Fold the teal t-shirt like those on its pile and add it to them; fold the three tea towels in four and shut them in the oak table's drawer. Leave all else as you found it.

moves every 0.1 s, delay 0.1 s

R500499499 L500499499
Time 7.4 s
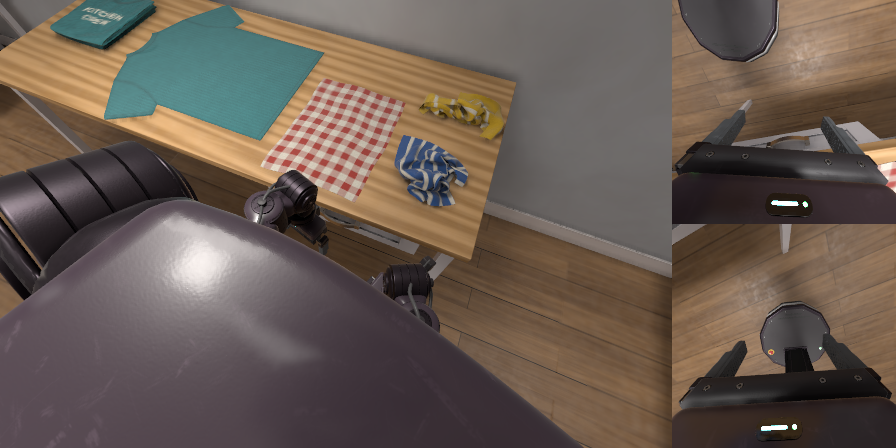C563 R531689288500600500577500436110e547625199 L481683331500600500423500564110e456621246 E541562

E510491
E536468
E567440
E592417
E599411
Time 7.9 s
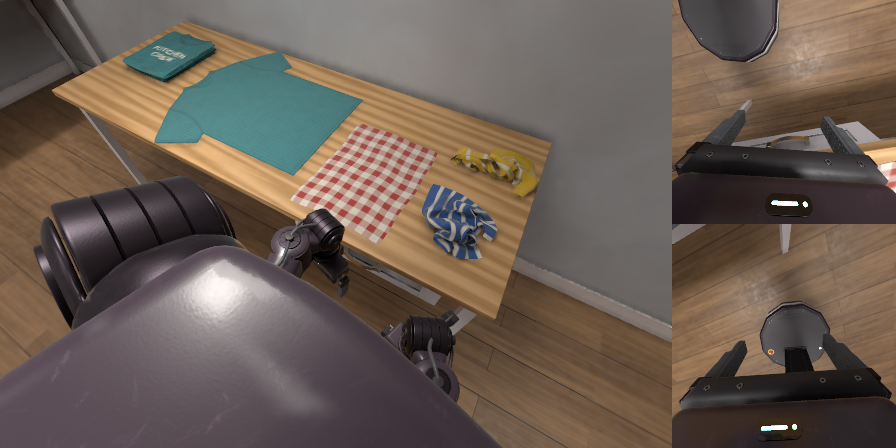C551 R544693276500600500560500420110e538629187 L505688330500600500440500580110e461625254 E554550

E585424
E554451
hold
hold
hold
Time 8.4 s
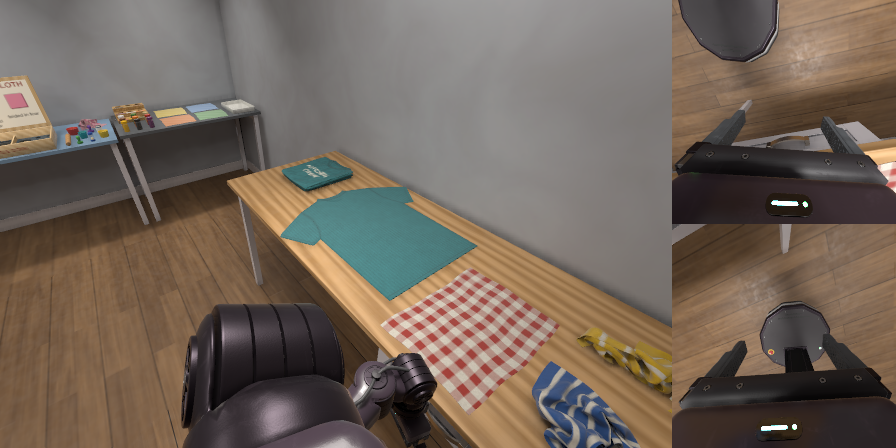C535 R556699260500600500533500406110e525635176 L535694323500600500466500594110e470631262 E571535

hold
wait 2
R501499496500498500500 L500499498500501500500
R502498494500497500500 L500498498500502500500
R501499495
hold
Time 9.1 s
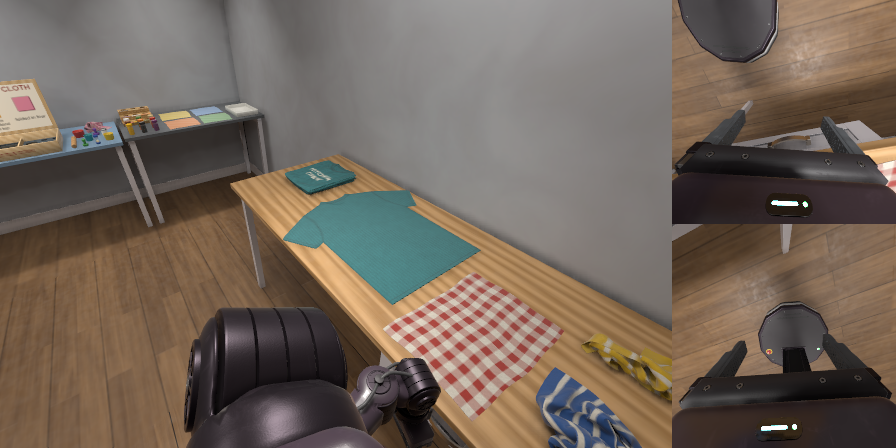C535 R557699258500600500535500406110e524636175 L535694322500600500469500595110e471632262 E572534

R500499498500500500495 L500499499500501500495e495499500
R503498493500496500500 L500498498500503500500e495499500
R507496485500491500490 L501496497501507500490
R510494479501488500500 L502494496501510500500
R512493476501486500495 L503493496500511500495
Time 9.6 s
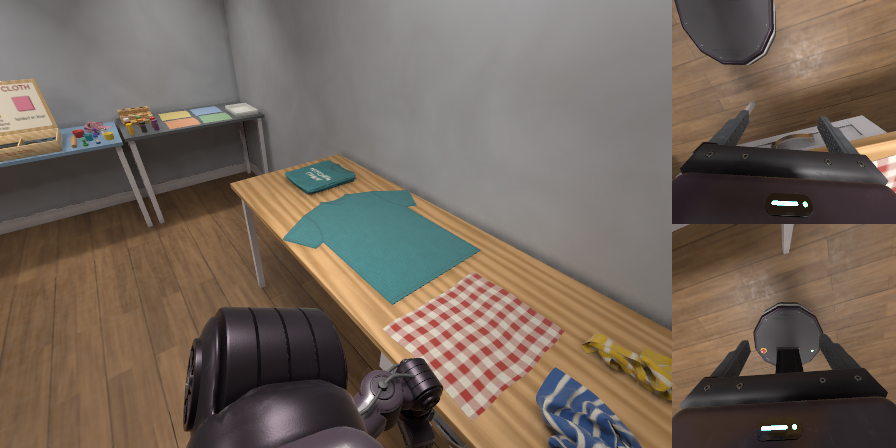C535 R559698254500600500544500410100e523636172 L536693322500600500476500597100e469631262 E572534

R513492474500484500500 L504493496500511500500
R513492474500484500495 L504493496500512500495e499500501
R513493474500485499500 L504493496500512500500
R513493474500485499495 L503493496500512500495
R513492474499485500500 L503493496500512500500
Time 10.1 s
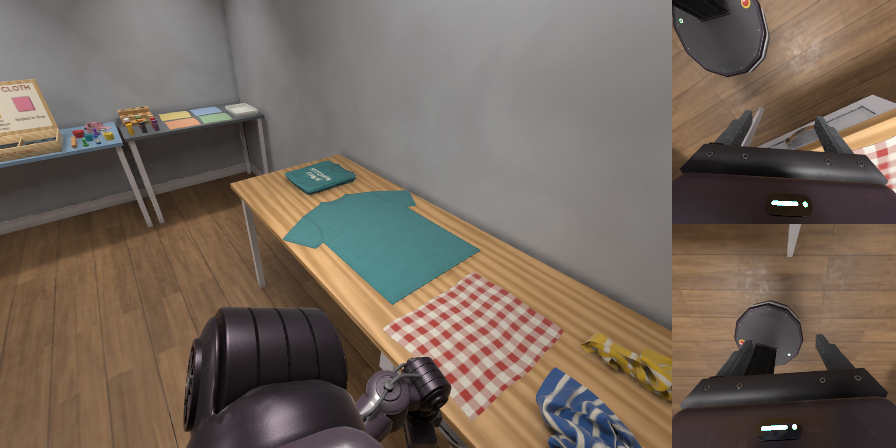C535 R568693239500600501571500429085e517634164 L538689320500600500501500600085e470631263 E572534

R513493475499485500495 L503493496500511500495
R513493475500484500500 L504493496500511500500e500500501
R513492475500484500495 L504493496500512499495e499500502
R512492475500485500500 L503493496500512500500
R512493474500485500495 L503493496500512500495
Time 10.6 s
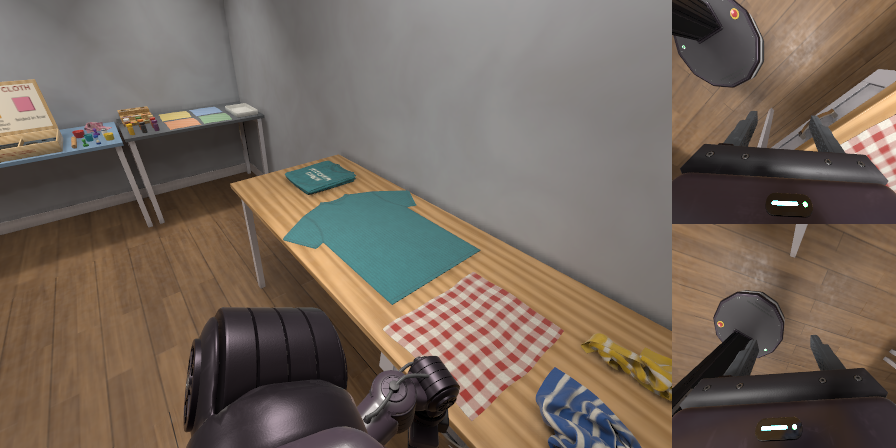C535 R575689227500600500587500451075e511634164 L540686318500600500521500598075e470631263 E572534

R513493474500485500500 L504493496500512500500
R513493474499485499495 L504493496500512500495e500500502
R513492475500485499500 L504493496500512500500
R513492475500484500495 L502494497500511500495
R512492475500484500500 L503493497500511500500
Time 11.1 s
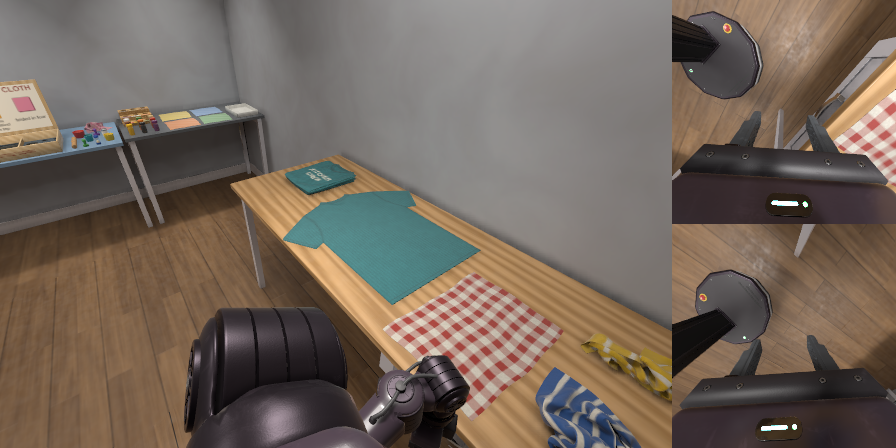C535 R583685211500600501598500482060e504633170 L543682316500600500545500589060e472632263 E572534

R513492475499485500495 L503493496500512500495
R513493475499485500500 L504494496500512499500e499501503
R513493475500485500500 L503494496500512500500e497501505
R509494482500489499500 L501495497501508500500
Re500500494
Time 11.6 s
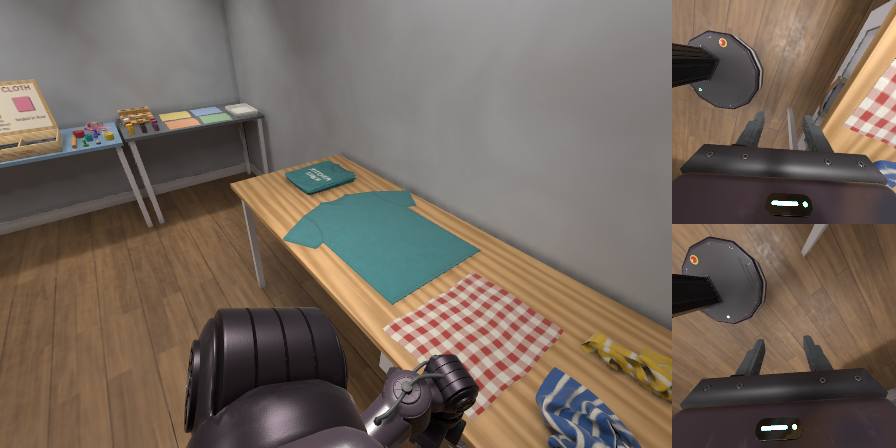C535 R590682199500600500600500509055e504633179 L545679315500600500563500578055e471632264 E572534

Re499501485 L499499500500500500500
Re500501485
Re500500487
R500500499500500500495e501500488 L499500499500500500495
R504497491500495500500e503500497 L501498498500504500500
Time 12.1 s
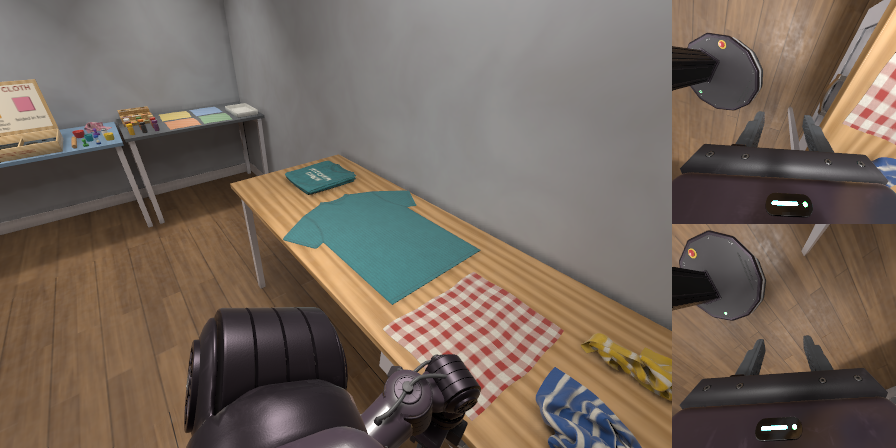C535 R590681198500600500600500509055e504633172 L545678315500600500563500578055e471632264 E572534

R509494481500488500491e504501509 L502495497500509500491
R511493478500486500500e506502513 L503493497500511500500
R510494479500488500500 L503494497500510500500
R507496485500491500500 L502496498500507500500e501501502
R504497491500494500500 L501497499500504500500e499500502
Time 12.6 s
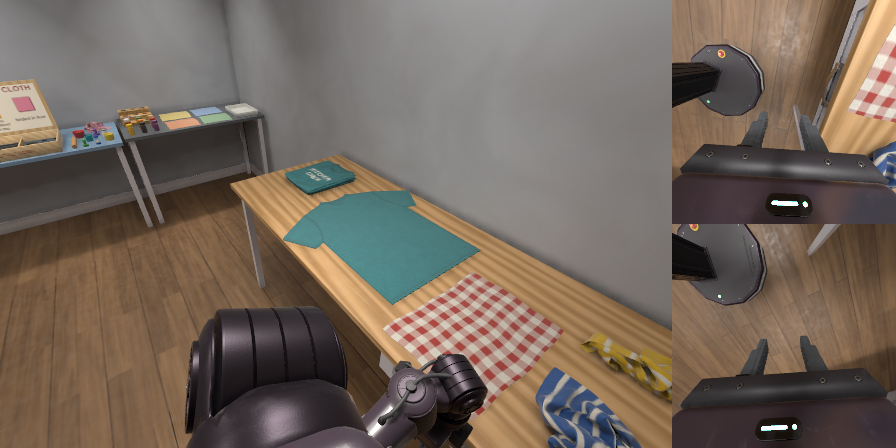C535 R596679189500600501595500531046e507634178 L547676313500600500575500566046e473632264 E572534

R501498495 Le500500501
L499499499500501499500
hold
L499499500500500500500
hold
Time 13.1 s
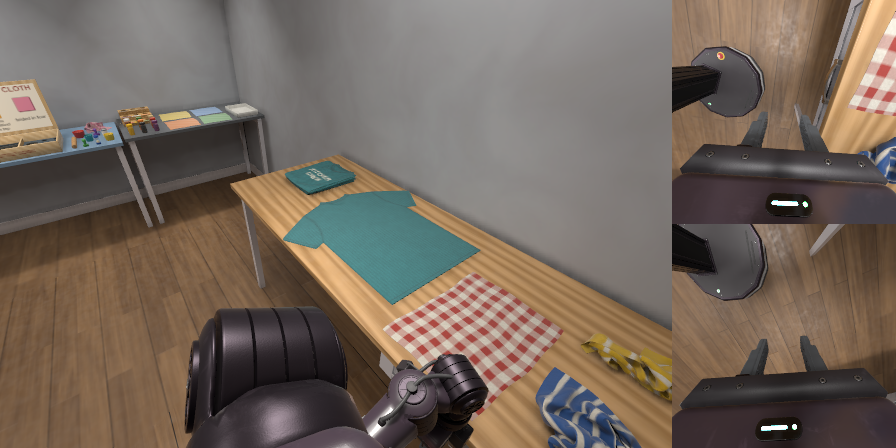C535 R596678187500600500594500533046e508634178 L547676313500600500576500565046e473632264 E572534

hold
hold
hold
L498499499
R498499500
hold
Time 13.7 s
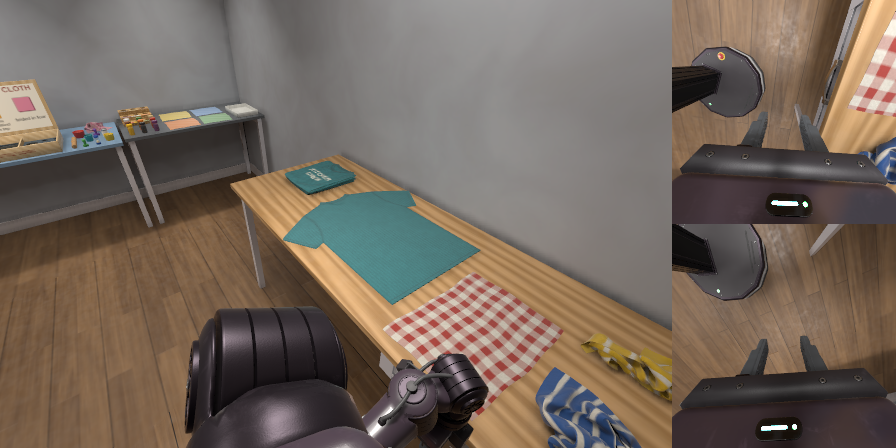C535 R596678187500600500595500533046e507634178 L547675313500600500576500565046e473632264 E572534

hold
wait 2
Le497501505
Le494501509
hold
L499500500
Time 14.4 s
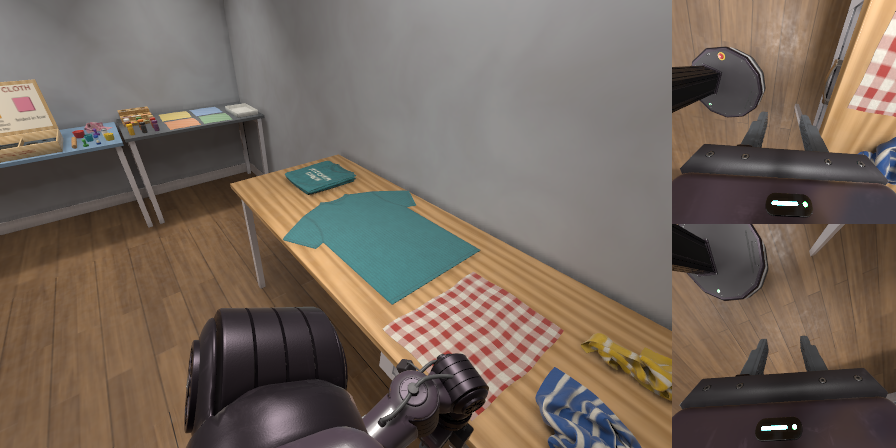C535 R596678188500600500595500533046e507634178 L547675313500600500576500565046e471632266 E572534

R500499499
hold
hold
hold
B500501500
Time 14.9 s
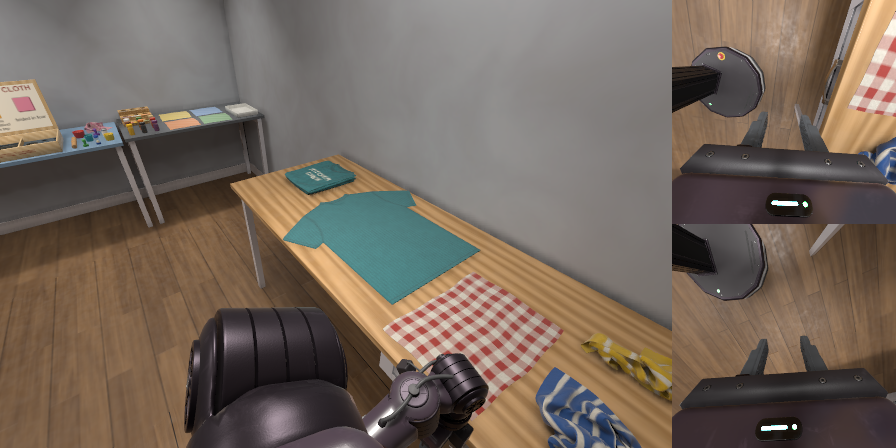C535 R596678187500600500595500533046e507634178 L547675313500600500576500565046e471632266 E572534

B500504501
B501509502
B502514502
B502519503
B502523504
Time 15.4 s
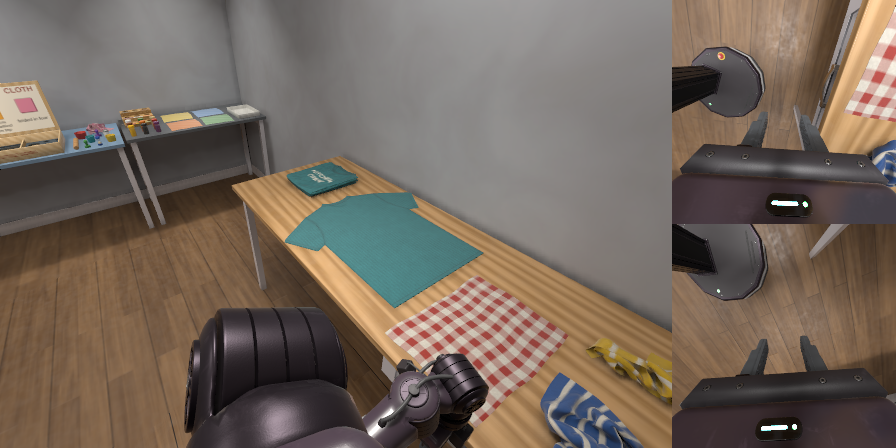C535 R596678188500600501595500533046e507634179 L547675314500600500576500565046e471632267 E572534

B502528505
B503532506
B503536507
B503539507
B504543508
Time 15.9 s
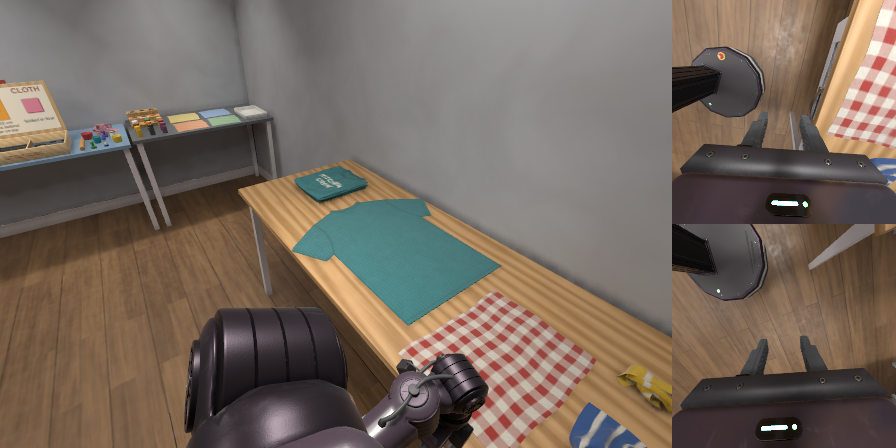C535 R596678188500600501595500533046e507634179 L547675313500600500576500565046e471632266 E572534

B504547508
B504550509
B505553510
R498499501 B505556510
B505559510
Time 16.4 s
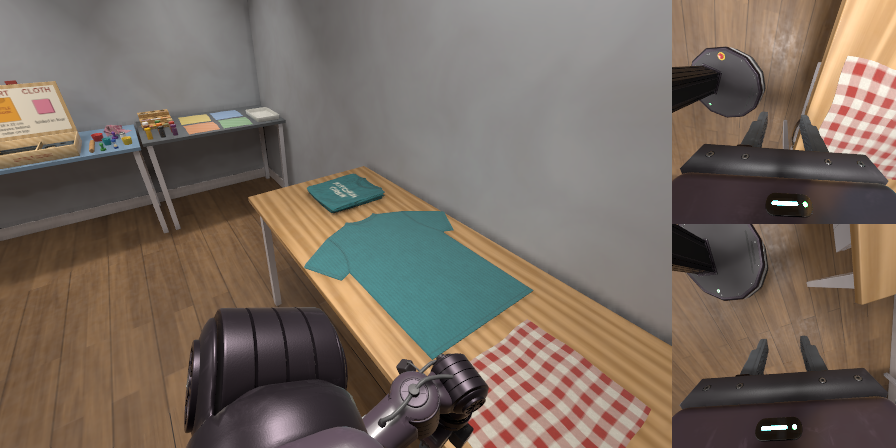C535 R596678188500600500595500533046e508634176 L547675313500600500576500565046e472632263 E572534

B505561511
B505562511
B505564512
B506566512
B506567512
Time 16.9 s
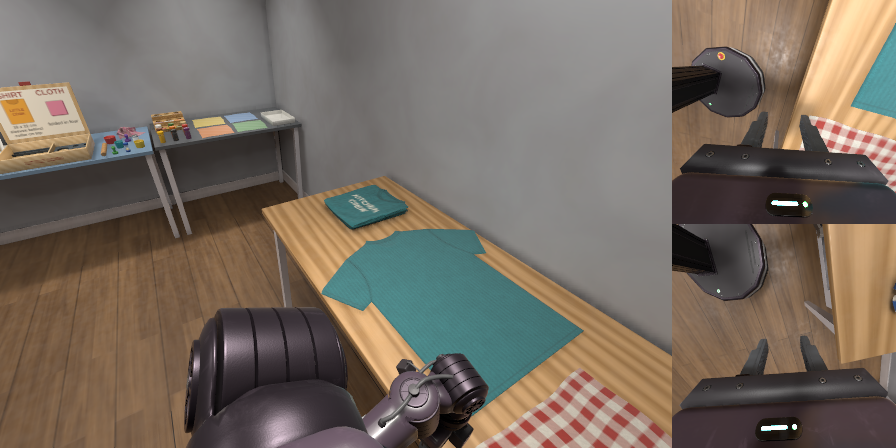C535 R596678188500600500595500533046e507634179 L547675313500600500576500565046e471632266 E572534

B506567512
B506567512
B506567512
B505567512
B505566512
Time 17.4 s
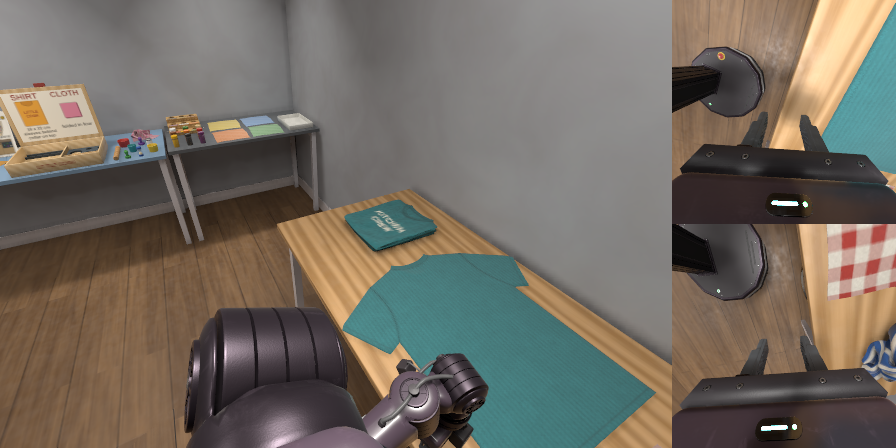C535 R596678187500600500595500533046e507634178 L547675313500600500576500565046e471632266 E572534

B505565512
B505563511
B505561511
B505560511
B505558510
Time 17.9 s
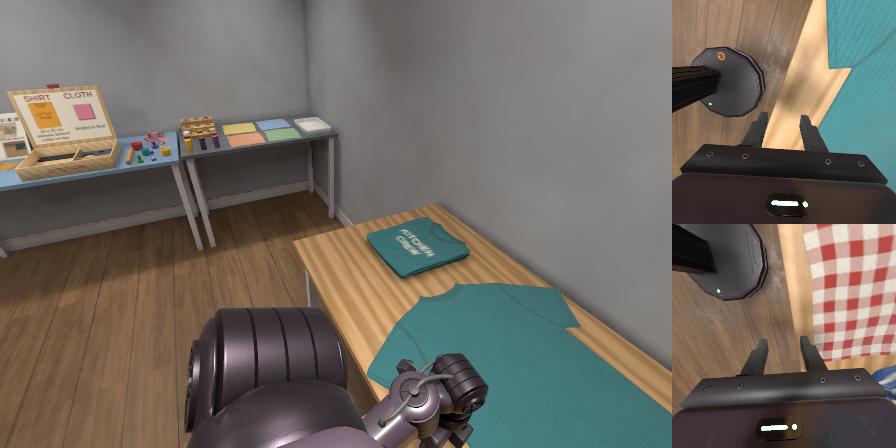C535 R596678187500600500595500533046e507634178 L547675313500600500576500565046e471632266 E572534

B505555510
B505552510
B505549509
B504545508
B504542507
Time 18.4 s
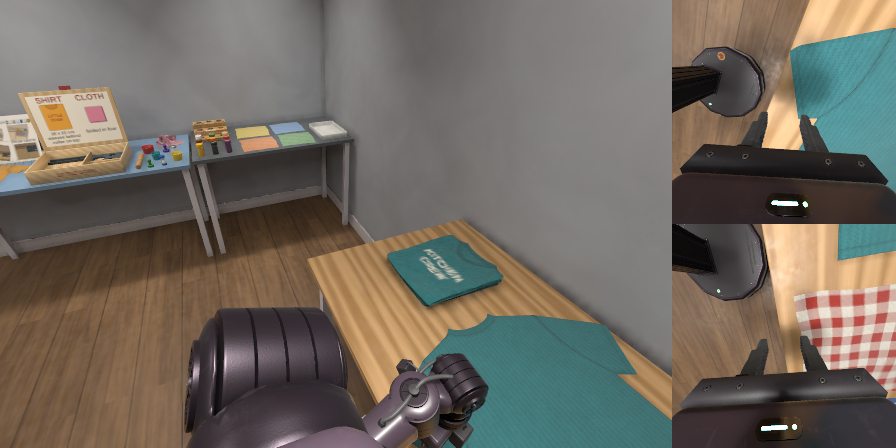C535 R596678187500600500595500533046e507634177 L547676313500600500576500565046e471632265 E572534

B503538507
B503534506
B503530505
B503526504
B502522504
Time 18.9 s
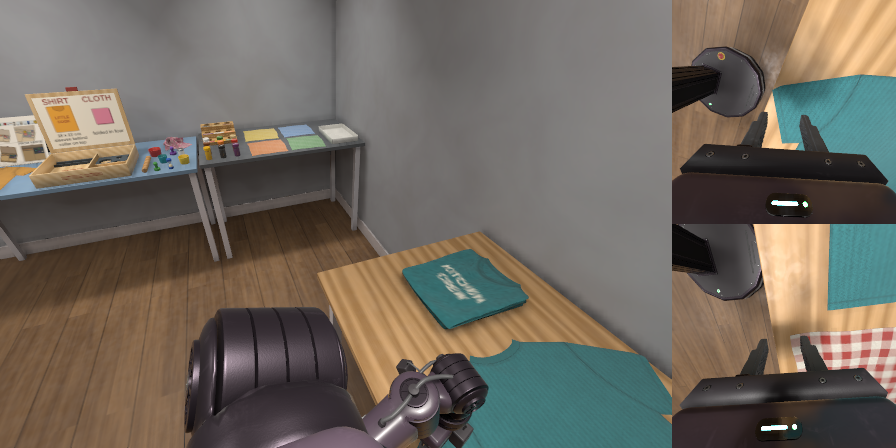C535 R596678187500600500595500533046e508634178 L547676313500600500576500565046e471632265 E572534

B501517503
B501512502
B501507502
hold
hold
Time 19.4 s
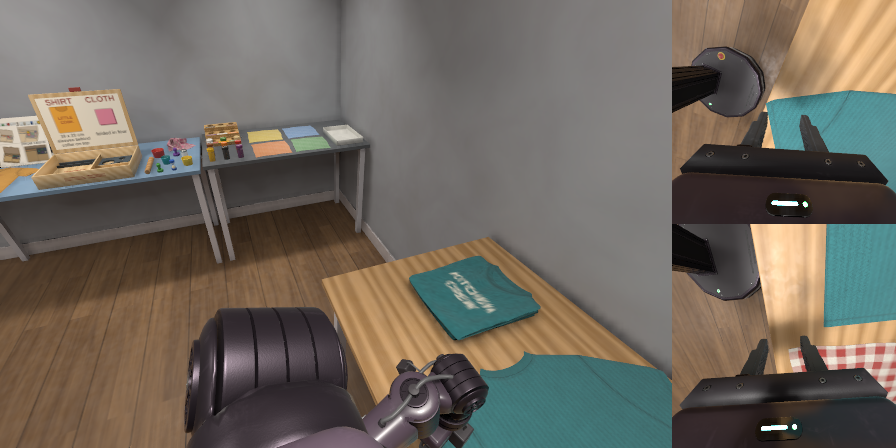C535 R596678187500600500595500533046e508634178 L547675313500600500576500565046e471632265 E572534

hold
hold
hold
hold
E493502
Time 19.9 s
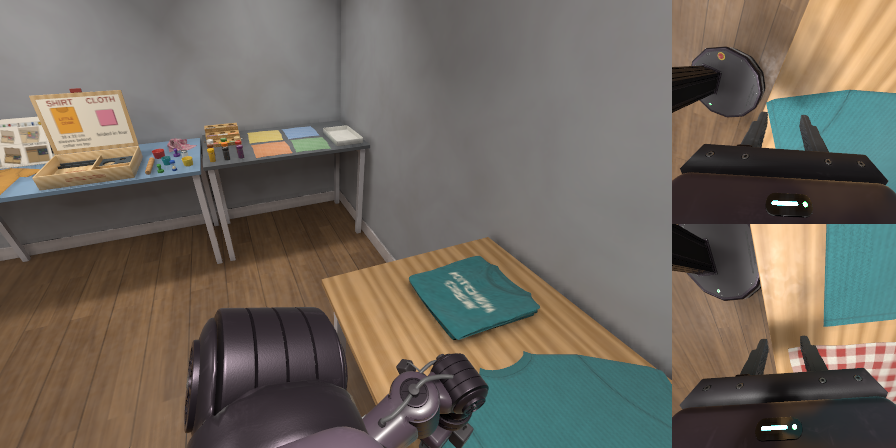C535 R596678187500600500595500533046e507634178 L547675313500600500576500565046e471632266 E572534

E472509
E440518
E407527
E380534
E365538
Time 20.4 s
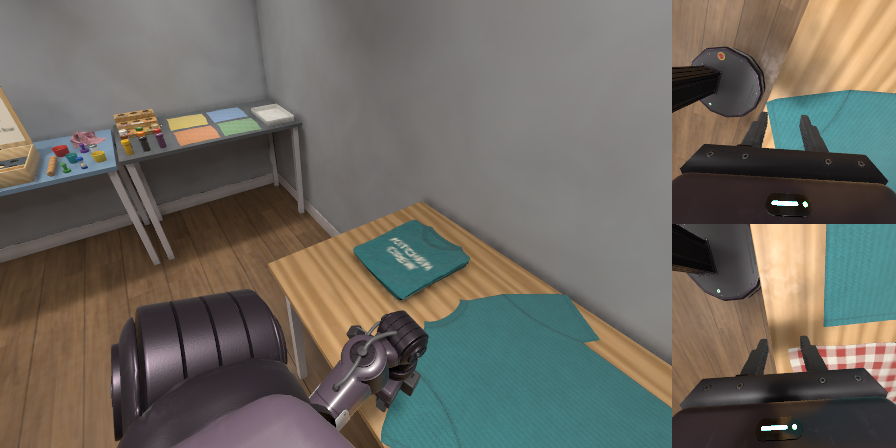C541 R604676223500600500577500563046e524631184 L514673324500600500549500587046e459630253 E551540

E363539
E374536
E397530
E430520
hold
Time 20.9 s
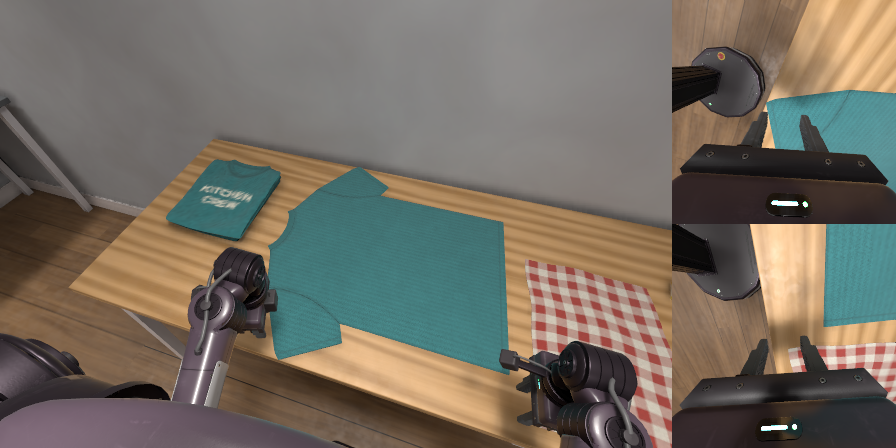C551 R587672284500600500527500596046e544627206 L456669315500600500491500600046e451626226 E517550

hold
hold
hold
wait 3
L500499498 B501500500
L499499495 B504500500
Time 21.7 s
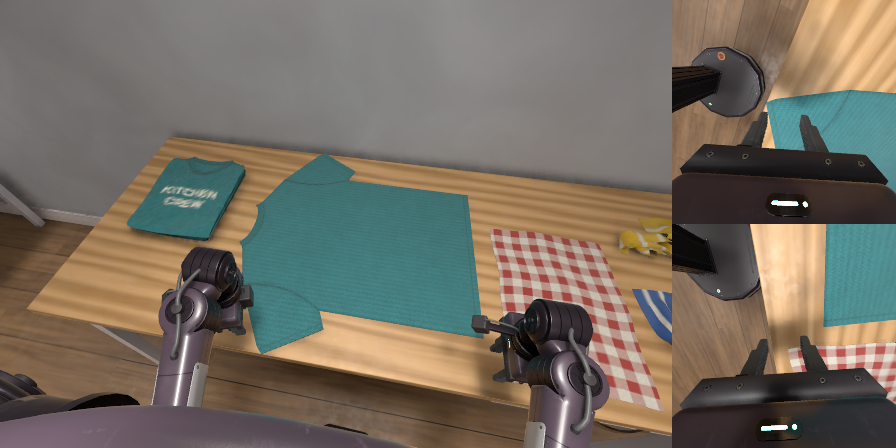C552 R582671291500600500519500598046e546627210 L449669311500600500482500598046e452625222 E512552

L498500492 B507500501
L498500490 B510499501
L498500490 B511499501
L498500490 B511500501
L499499491 B509500500
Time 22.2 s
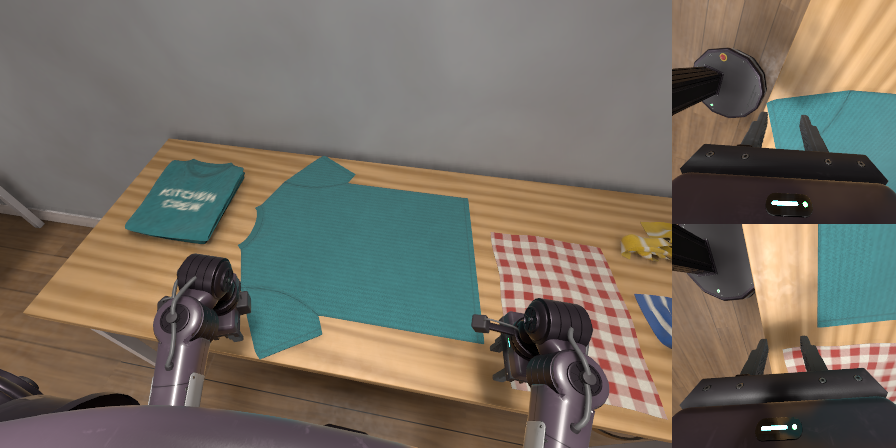C552 R582671291500600500519500598046e546627210 L448669307500600500482500598046e452624217 E512552

L499499493 B505500500
hold
hold
hold
hold
